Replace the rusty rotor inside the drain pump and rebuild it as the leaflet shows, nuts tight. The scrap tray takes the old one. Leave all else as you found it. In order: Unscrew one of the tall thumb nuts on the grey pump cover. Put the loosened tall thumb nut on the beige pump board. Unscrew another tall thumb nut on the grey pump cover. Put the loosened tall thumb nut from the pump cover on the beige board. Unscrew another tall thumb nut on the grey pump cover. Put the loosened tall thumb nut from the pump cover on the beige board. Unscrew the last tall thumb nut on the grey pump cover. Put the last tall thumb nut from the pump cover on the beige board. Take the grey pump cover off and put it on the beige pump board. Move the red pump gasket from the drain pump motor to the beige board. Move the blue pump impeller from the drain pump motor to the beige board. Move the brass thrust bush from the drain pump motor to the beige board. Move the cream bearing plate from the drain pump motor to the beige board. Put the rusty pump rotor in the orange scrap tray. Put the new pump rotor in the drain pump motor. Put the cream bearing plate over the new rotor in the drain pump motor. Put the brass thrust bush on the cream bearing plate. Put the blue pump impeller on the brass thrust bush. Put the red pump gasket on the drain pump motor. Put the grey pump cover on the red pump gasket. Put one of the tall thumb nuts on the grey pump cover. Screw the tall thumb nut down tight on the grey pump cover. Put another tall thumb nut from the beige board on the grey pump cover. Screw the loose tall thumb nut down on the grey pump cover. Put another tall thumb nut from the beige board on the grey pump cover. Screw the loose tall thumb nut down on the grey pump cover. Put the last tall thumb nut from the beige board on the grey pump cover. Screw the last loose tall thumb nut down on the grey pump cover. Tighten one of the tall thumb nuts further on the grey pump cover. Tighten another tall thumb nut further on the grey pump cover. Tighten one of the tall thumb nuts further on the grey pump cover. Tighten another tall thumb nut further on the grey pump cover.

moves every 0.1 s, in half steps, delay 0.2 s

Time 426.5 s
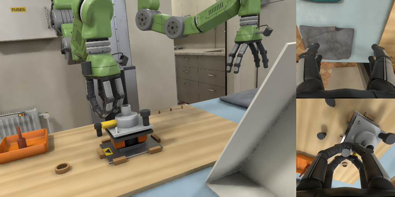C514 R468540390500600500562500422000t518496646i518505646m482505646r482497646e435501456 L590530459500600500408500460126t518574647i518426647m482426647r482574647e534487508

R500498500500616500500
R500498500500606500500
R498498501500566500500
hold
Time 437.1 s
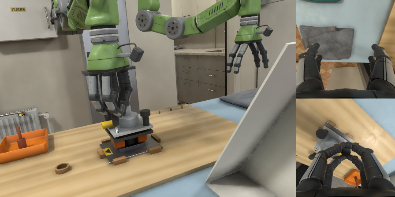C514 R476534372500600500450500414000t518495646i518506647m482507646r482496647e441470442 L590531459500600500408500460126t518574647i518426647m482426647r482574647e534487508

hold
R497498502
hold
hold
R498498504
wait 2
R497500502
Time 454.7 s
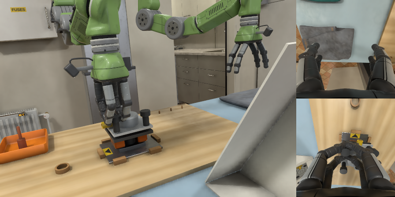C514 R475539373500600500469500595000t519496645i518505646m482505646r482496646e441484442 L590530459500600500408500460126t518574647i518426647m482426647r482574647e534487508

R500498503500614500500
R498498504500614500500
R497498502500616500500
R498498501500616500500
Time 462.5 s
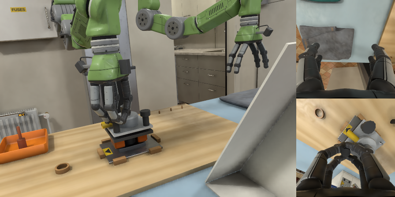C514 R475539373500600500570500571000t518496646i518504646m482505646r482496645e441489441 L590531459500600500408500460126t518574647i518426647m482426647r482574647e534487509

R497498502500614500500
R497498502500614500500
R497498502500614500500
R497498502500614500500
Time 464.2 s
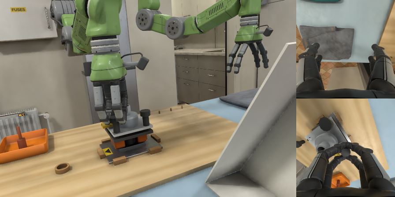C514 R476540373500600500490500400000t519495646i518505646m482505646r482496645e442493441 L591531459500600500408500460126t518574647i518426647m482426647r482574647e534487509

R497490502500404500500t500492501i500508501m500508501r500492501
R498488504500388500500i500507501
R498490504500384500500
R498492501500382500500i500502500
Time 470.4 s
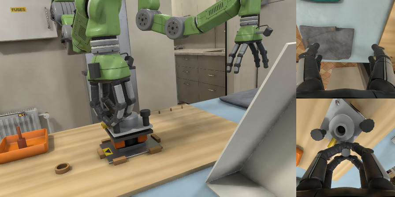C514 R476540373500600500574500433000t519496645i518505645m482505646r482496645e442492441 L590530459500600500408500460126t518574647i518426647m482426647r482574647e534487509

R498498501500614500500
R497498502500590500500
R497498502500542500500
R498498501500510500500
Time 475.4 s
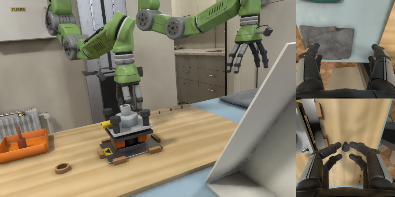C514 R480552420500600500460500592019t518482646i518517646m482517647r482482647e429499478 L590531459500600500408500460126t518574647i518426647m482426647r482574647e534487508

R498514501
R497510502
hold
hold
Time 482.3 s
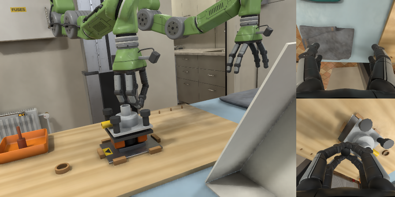C514 R485539397500600500450500414000t518494646i518505647m482505647r482495647e439479460 L591531459500600500408500460126t518574647i518426647m482426647r482574647e534487508

Rt500509496i500486493m500485493r500515492
hold
R497500502500502500500t500512494i500482490m500480489r500520489
R498498501500520500500t500523486i500468478m500466477r500534477
R498498501500546500500t500529480i500460468m500458467r500542467
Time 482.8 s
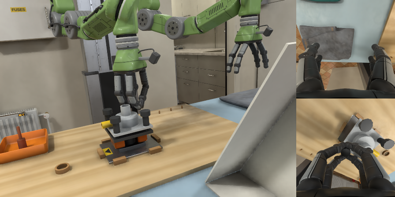C514 R485539398500600500449500414000t518494646i518505646m482506647r482495647e439479460 L591531459500600500408500460126t518574647i518426647m482426647r482574647e534487508

R498496501500576500500t500525485i500465475m500463474r500536474
R498496501500600500500r500536474
R498496501500612500500t500526484i500463473m500461472r500538472
R497498502500616500500t500529481i500460468m500458467r500541467
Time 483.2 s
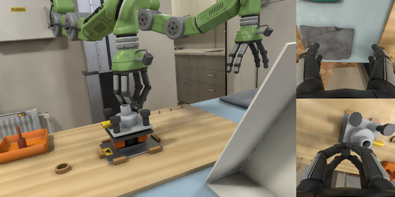C514 R485539398500600500412500452000t518495646i518504646m482505647r482496646e440481460 L591531459500600500408500460126t518574647i518426647m482426647r482574647e534487508

R497498502500616500500t500531477i500457463m500455461r500544461
R498498501500614500500t500533476i500455461m500453459r500546459
R498498501500614500500
R497498502500614500500
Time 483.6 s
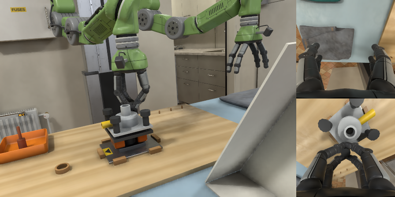C514 R485539397500600500407500537000t518495645i518504646m482505646r482496646e440485460 L591531459500600500408500460126t518574647i518426647m482426647r482574647e534487508

R497498502500614500500
R498498501500614500500
R498498501500614500500
R498498501500614500500
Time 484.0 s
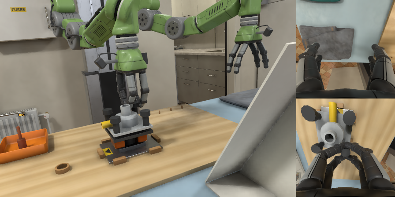C514 R485539398500600500469500595000t518495645i518504646m482505646r482496646e440489459 L591531459500600500408500460126t518574647i518426647m482426647r482574647e534487508

R498498501500614500500
R498498501500614500500
R498498501500614500500i500456460
R498498501500614500500
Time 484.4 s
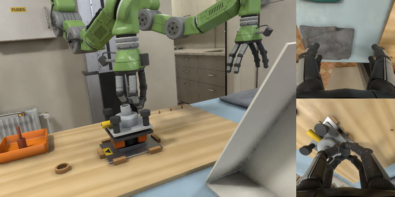C514 R485539398500600500552500585000t518495645i518504646m482505646r482496646e440493459 L590530459500600500408500460126t518574647i518426647m482426647r482574647e534487508

R498498501500614500500
R498498501500616500500
R498498501500616500500
R498498501500614500500
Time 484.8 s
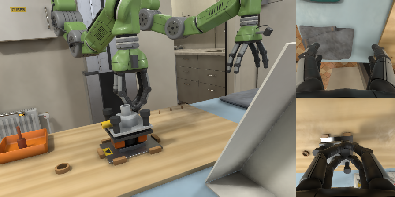C514 R485539398499600500599501514000t518495645i518504646m482505646r482496646e441496458 L590530459500600500408500460126t518574647i518426647m482426647r482574647e534487508

R497498502500614500500
R498498501500614500500
R498498501499614498500
R497498502499614498500
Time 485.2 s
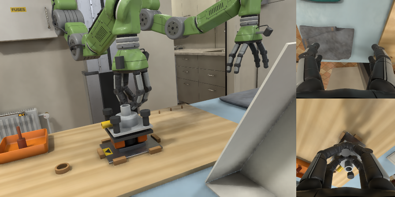C514 R486539398499600500575501433000t518495645i518504646m482505646r482496646e442498457 L591531459500600500408500460126t518574647i518426647m482426647r482574647e534487508

R497498502500614500500
R498498501500606500500
R498498501500566500500
Re497488502
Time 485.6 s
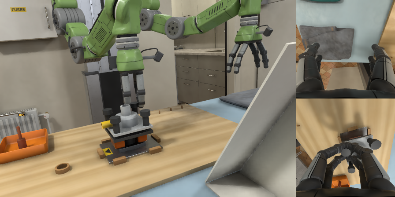C514 R486539398499600500499500400000t518495645i518504646m482505646r482496646e442501457 L591531459500600500408500460126t518574647i518426647m482426647r482574647e534487508

Rt501530478i500458464m500456462r500544462
R497498502499500498500t501528481i500460468m500458467r500541467
hold
Rt500529480i500459467m500457465r500542465
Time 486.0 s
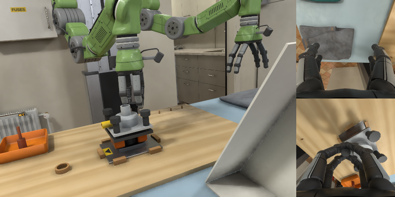C514 R485539398500600500489500401000t519495645i518504646m482505646r482496646e442500457 L590531459500600500408500460126t518574647i518426647m482426647r482574647e534487508

Rt500528481i500460468m500458466r500541466
R498498501500492500500t500521487i500469478m500467477r500532477
R498496501500478500500t500505497i500490494m500489493r500510493
R498492501500440500500t500493501i500507500m500506500r500493500
R498490501500404500500t500492501i500509501m500509500r500492500
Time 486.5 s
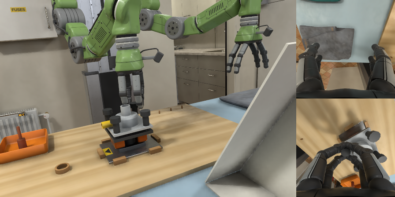C514 R485539398500600500494500400000t519495645i518504646m482505646r482495647e442500457 L591531459500600500408500460126t518574647i518426647m482426647r482574647e534487508

R497488502500388500500i500508501m500508501
R497490502500382500500
R497494502500382500500
R498498501500382500500
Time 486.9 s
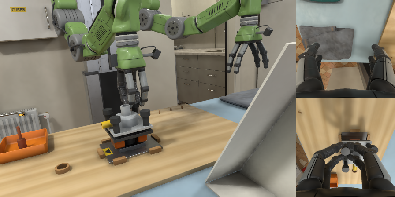C514 R485537398500600500561500421009t519487646i518512646m482512646r482488646e442497458 L591531459500600500408500460126t518574647i518426647m482426647r482574647e534487508

R498498501500382500500
R498498501500384500500
R498498501500384500500
R497500502500382500500
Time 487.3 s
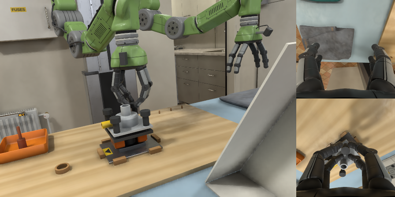C514 R485537398500600500600500499011t519486647i518513647m482513647r482487647e441494458 L591531459500600500408500460126t518574647i518426647m482426647r482574647e534487508

R497500502500384500500
R497498502500384500500
R498498501500384500500
R498498501500384500500
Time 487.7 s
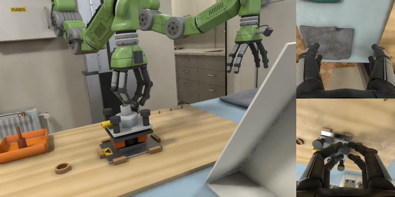C514 R485537398500600500564500577011t519486646i518513647m482513647r482487647e441491459 L591531459500600500408500460126t518574647i518426647m482426647r482574647e534487508

R498500501500382500500
R498498501499382498500
R498498501499384498500
R497500502500384500500
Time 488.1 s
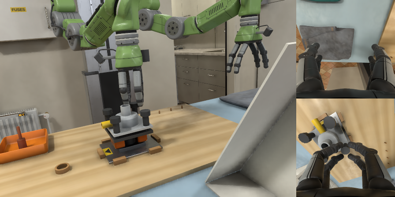C514 R485537398500600500469500595011t519486646i518513647m482513647r482487647e440488459 L591531459500600500408500460126t518574647i518426647m482426647r482574647e534487508

R497498502500382500500
R498498501499384498500
R498498501499384498500
R498498501500382500500
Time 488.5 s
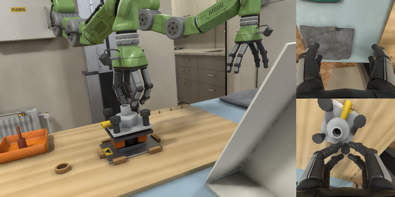C514 R485537398500600500411500546011t519486646i518513647m482513647r482487647e440484460 L590531459500600500408500460126t518574647i518426647m482426647r482574647e534487508

R498504501500382500500
R497508502500384500500
R496508501499384498500
R498508501499392498500
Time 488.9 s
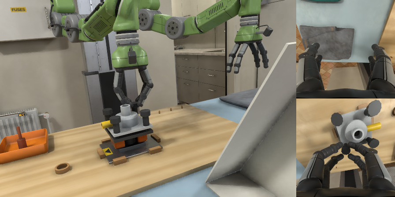C514 R485537398500600500408500460011t519486646i518513647m482513647r482487647e440481460 L591531459500600500408500460126t518574647i518426647m482426647r482574647e534487508

R497504500500434500500
R498500501500478500500
hold
R498498501500500500500
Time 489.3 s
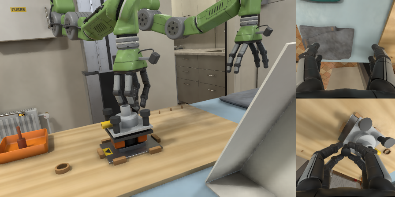C514 R485539398500600500450500414010t519486646i518513647m482513647r482487647e440479460 L590531459500600500408500460126t518574647i518426647m482426647r482574647e534487508

R497498502
hold
Rt500503500i500497500m500497500r500503500
Rt500505500i500495500m500495500r500505500
Rm500495500
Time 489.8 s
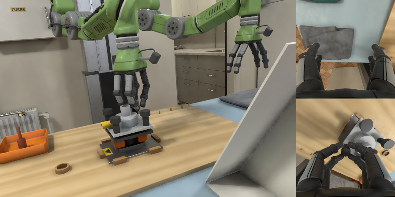C514 R485539398500600500450500413010t519487646i518513647m482513647r482487647e440479460 L590531459500600500408500460126t518574647i518426647m482426647r482574647e534487508

Rt500505500i500495500m500494500r500505500
R498500501500504500500t500505500i500495500m500494500r500505500
R498500501500522500500t500501499i500498499m500498499r500502499
R498498501500544500500t500510496i500485493m500485493r500515493
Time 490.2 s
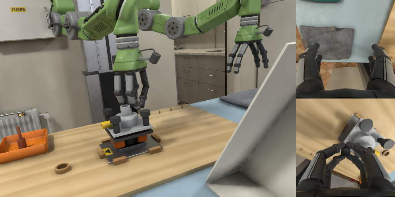C514 R485539398500600500449500414000t519493647i518508647m482507647r482492647e440479460 L591531459500600500408500460126t518574647i518426647m482426647r482574647e534487508

R498498501499576498500t500521488i500470482m500470481r500530482
R498498501499602498500t500528483i500462473m500461472r500538473
R498498501500612500500t500530480i500459468m500458467r500540468
R498498501500614500500t500532477i500457463m500455462r500542464
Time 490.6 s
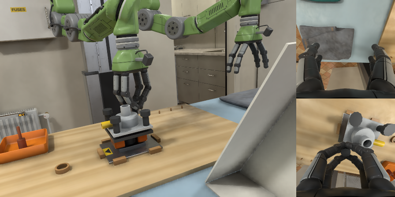C514 R485539397500600500407500463000t519495646i518505646m482505646r482496645e440482460 L590530459500600500408500460126t518574647i518426647m482426647r482574647e534487508

R498498501500614500500t500533476i500456461m500454460r500544462
R498498501500614500500
R498498501500614500500
R497498502500614500500
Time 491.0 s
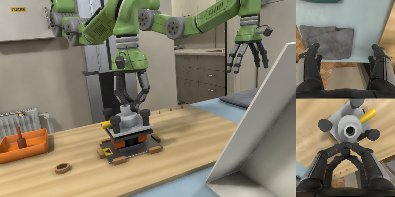C514 R485539397500600500407500537000t519496646i518505645m482505646r482496645e440486460 L591531459500600500408500460126t518574647i518426647m482426647r482574647e534487508

R497500502500614500500
R498500501500614500500
R498498501500614500500
R498498501500614500500
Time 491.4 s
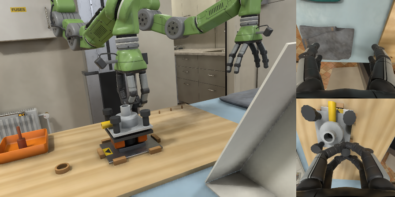C514 R485539398500600500468500595000t519496646i518505645m482505646r482496645e440490459 L590531459500600500408500460126t518574647i518426647m482426647r482574647e534487508

R498498501500616500500
R497500502500614500500
R497500502500614500500
R498500501500614500500
